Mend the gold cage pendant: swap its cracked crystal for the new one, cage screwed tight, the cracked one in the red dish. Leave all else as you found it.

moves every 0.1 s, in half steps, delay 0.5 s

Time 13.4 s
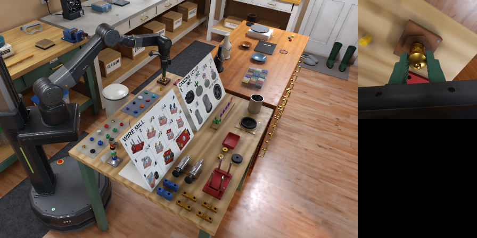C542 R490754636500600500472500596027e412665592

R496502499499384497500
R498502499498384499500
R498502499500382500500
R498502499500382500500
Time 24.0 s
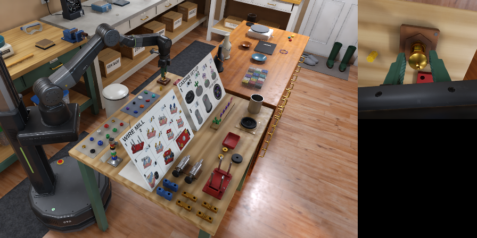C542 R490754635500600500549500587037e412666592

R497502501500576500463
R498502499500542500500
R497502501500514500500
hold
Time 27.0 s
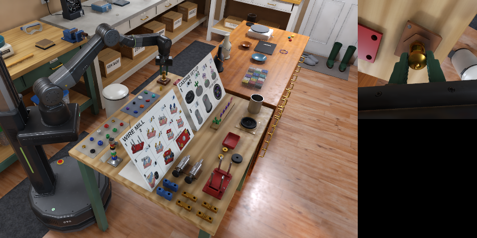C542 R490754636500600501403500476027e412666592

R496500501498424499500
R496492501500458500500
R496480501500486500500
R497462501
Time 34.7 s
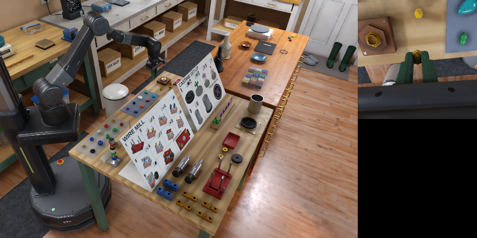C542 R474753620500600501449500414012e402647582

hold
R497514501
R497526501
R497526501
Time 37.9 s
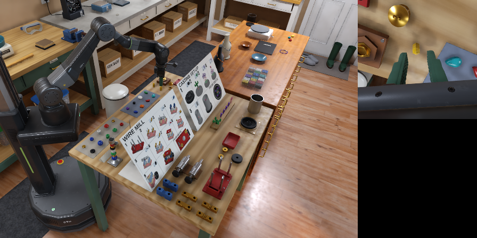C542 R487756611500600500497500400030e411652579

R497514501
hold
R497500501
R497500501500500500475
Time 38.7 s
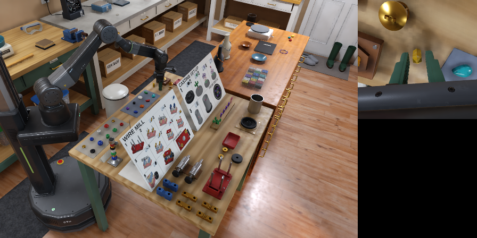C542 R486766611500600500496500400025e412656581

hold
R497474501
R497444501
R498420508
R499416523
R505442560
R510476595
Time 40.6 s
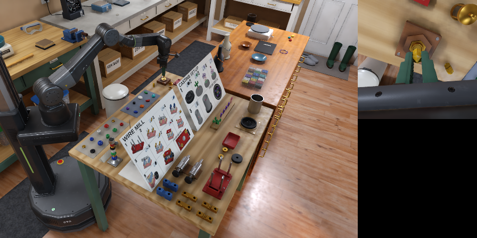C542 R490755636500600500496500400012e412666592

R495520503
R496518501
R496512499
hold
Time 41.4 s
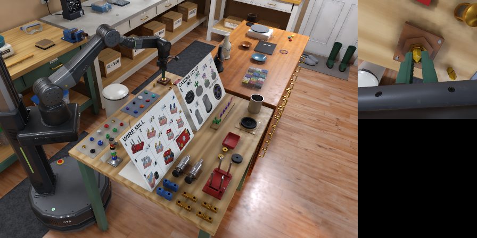C542 R489759636500600500496500400012e412667592

hold
hold
hold
R498484499
R499460497500498500500
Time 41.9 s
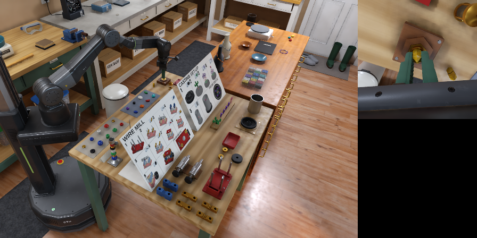C542 R489759636500600500496500400012e412667593

R511450476500498500508
R535460442500498500500
R550474419500498500514
R548486420500498500500
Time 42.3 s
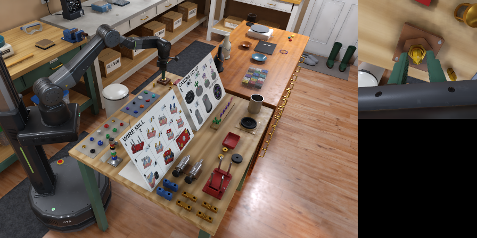C542 R489759636500600500496500400028e412667592

R535498442500498500500
R521512467
R508516488
R501510496
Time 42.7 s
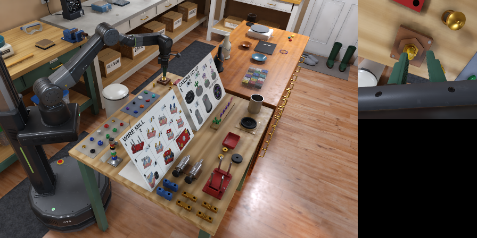C542 R495750627500600500498500400031e415663586

R498504499498500499505
hold
hold
R496500501500500500497
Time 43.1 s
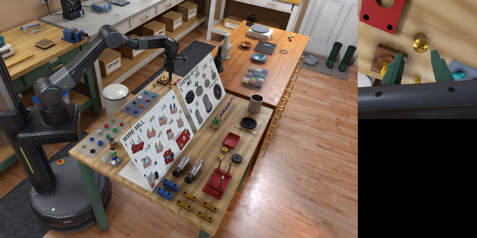C542 R502750616500600500499500400042e418664582

hold
hold
hold
R496516499
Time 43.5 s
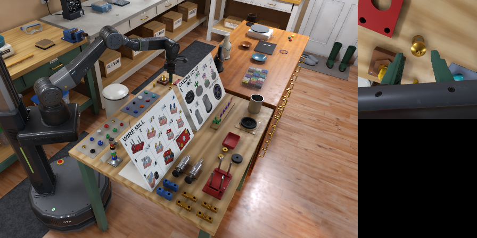C542 R502751616500600500499500400047e419665582

R496532499501500498497
R498540499
R498536499
R496532499
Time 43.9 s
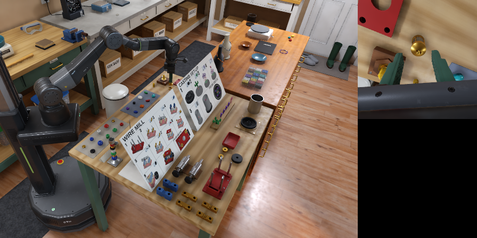C542 R502751616500600500499500400044e419664582

R496528499
R496516499
R496506501500500500503
hold
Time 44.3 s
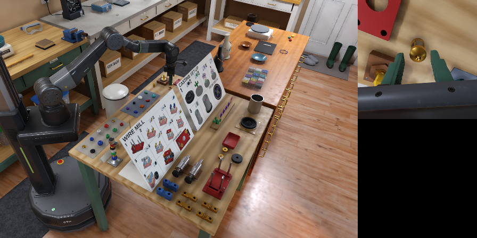C542 R502758616500600500499500400041e420667582

R497500501500500500460
hold
hold
hold
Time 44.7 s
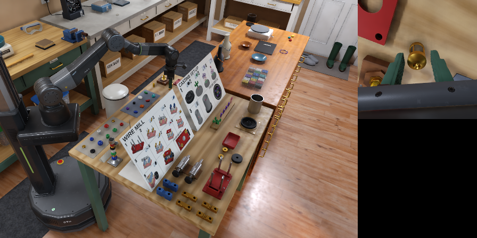C542 R502761615500600500499500400041e420668583

hold
hold
hold
hold
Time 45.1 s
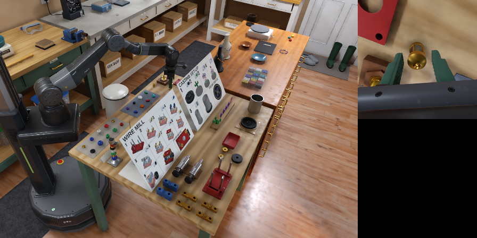C542 R502761615500600500499500400043e420668583

R496480501
R496454501
R497430501
R494422506
R477430533
R458450560
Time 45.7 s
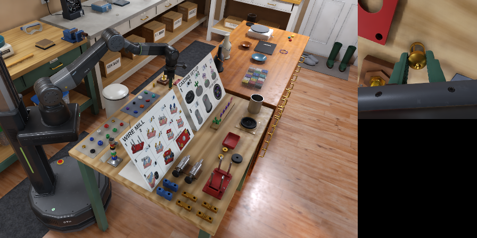C542 R502760615500600500499500400027e420667582

R447472578
R445492575
R458510560
R474524542
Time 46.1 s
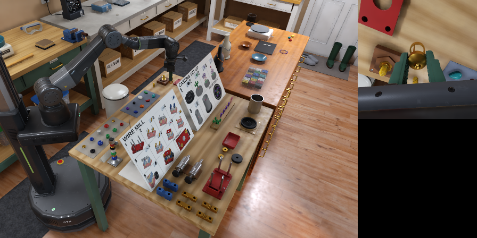C542 R502746616500600500499500400027e418663581

R487536523
R493542510
R497540503
R499532502
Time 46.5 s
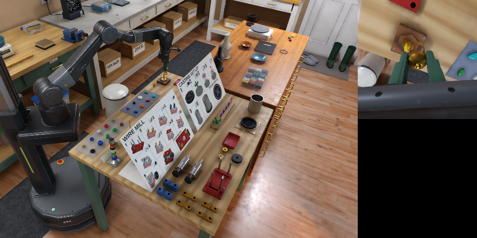C542 R491741633500600500499500400027e410660589

R498518499
hold
hold
R497502501
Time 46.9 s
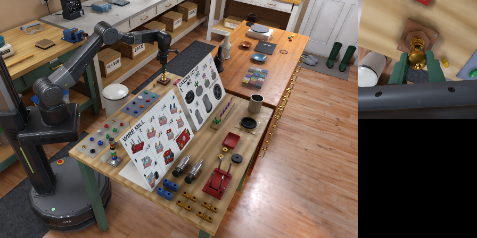C542 R489749636500600500499500400027e411664591

hold
hold
R497506501
R497510501
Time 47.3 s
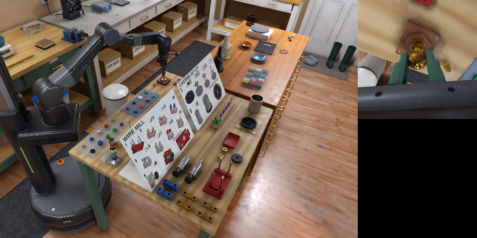C542 R490751636500600500499500400027e411664591

R497514501
R497512501500504500500
R496508501500528500500
R497504501500558500500
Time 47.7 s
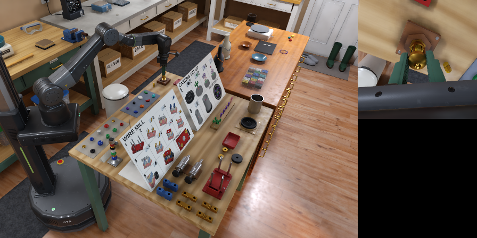C542 R490752636500600500499500400027e411665591

R497504501500588500500
R497504501500608500500
R497504501500616500500
R497504501500616500500
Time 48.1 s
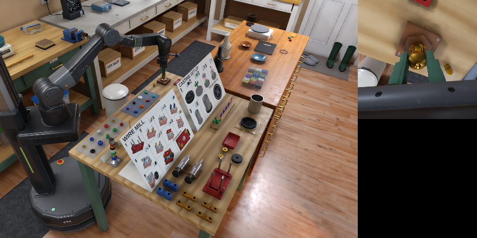C542 R490754636500600500491500400027e412666592

R497506501500618500500
R497506501500618500500
R497506501500618500500
R497506501500618500500
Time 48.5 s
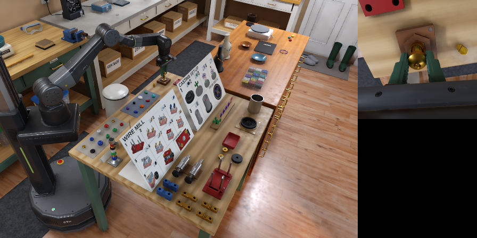C542 R490754636500600500426500432027e412666592

R497506501500618500500
R497506501500618500500
R497506501500618500500
R497506501500616500500
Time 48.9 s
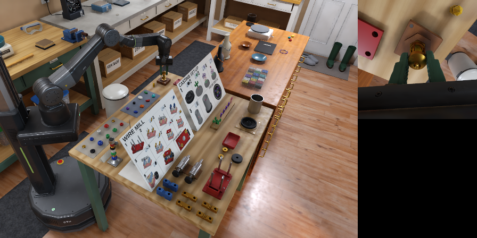C542 R490754636500600500401500512027e412666592

R497506501501616498500
R497506501501618498500
R497506501500618500500
R497506501500618500500
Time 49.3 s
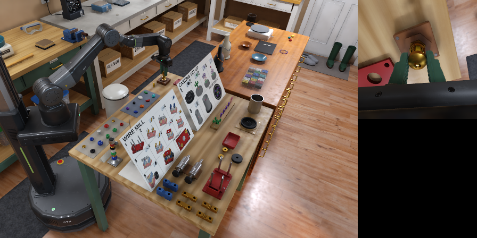C542 R490754636500600500446500584027e412666592

R497506501501618498500
R497506501501618498500
R497506501501618498500
R497506501501614498500
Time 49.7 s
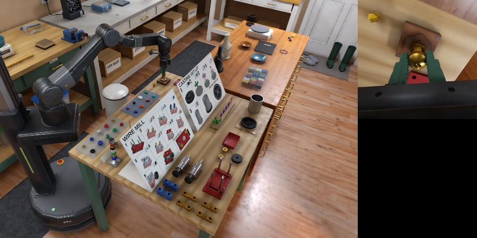C542 R490754636500600499529501596027e412667592

R497506501501598498500
R497506501500576500500
R497506501500544500500
R497506501501516498500
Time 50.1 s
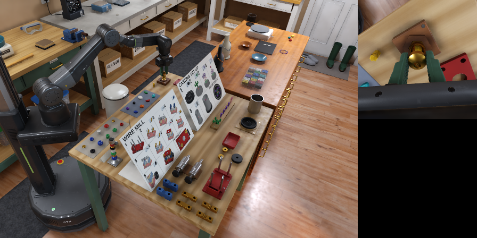C542 R490754635500600500592500540027e412666592

hold
hold
R497506501500500500514
R497506501500500500510
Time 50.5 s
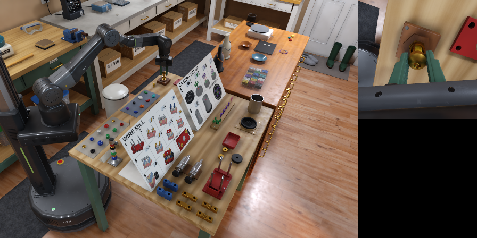C542 R490754635499600500599501485027e412666592

hold
hold
hold
hold
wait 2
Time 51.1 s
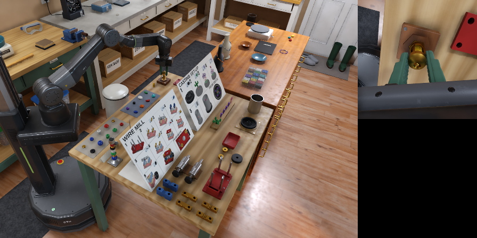C542 R490754635500600500599500483027e412666592

R497500501501494498500
R497500501500470500500
R496500501500442500500
R496502501500414500500
R496502501500394500500
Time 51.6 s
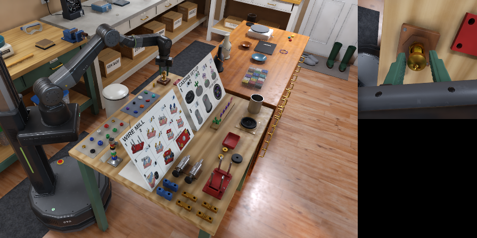C542 R490755636500600500599500483037e412666592

R497502501500384500500
R498500499500382500500
R498500499500382500500
R497500501500382500500
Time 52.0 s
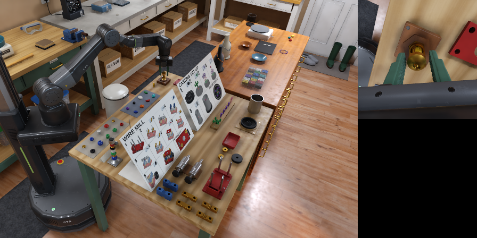C542 R490754635500600500599500513037e412666592

R495502503501384498500
R495502503501384498500
R496500501498382499500
R498502499498382499500
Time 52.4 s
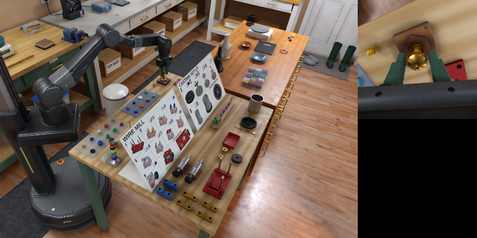C542 R490754636500600500564500577037e412666592

R496502501500382500500
R496502501500384500500
R497500501500384500500
R497502501498382499500
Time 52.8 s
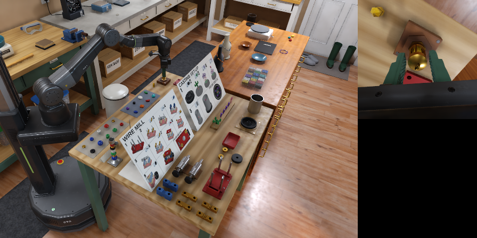C542 R490754636500600500472500596037e412666592

R496502501500382500500
R496502501500384500500
R497500501501384498500
R499502502501382498500
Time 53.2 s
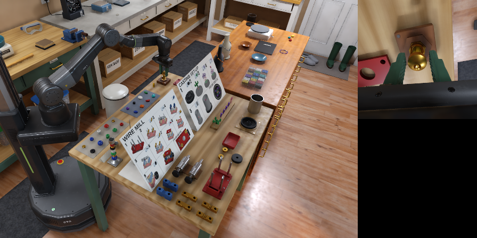C542 R490754636500600500414500550037e412666592

R497502501500382500500
R497502501498386499500
R497502501500402500500
R497502501500424500463
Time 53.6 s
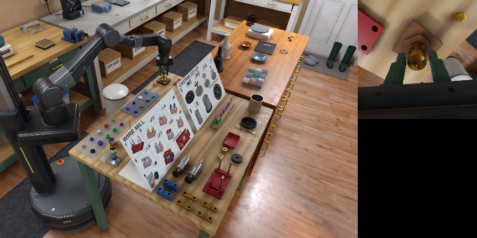C542 R490754636500600500410500457037e412666592

R498502499500458500500
hold
R496502501500498500500
hold
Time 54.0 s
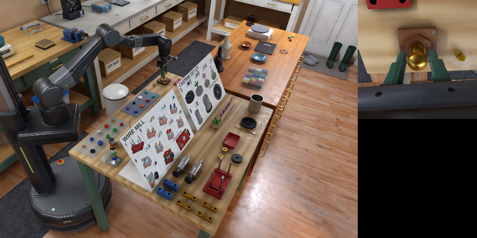C542 R490754636500600500473500404037e412666592

hold
R496500501500506500500
R496500501500530500500
R497500501501558498500
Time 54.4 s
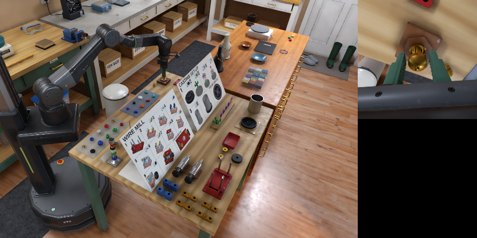C542 R490754636500600500499500400031e412666592

R497500501500586500500
R496500501500606500500
R496502501500616500500
R496502501500618500500
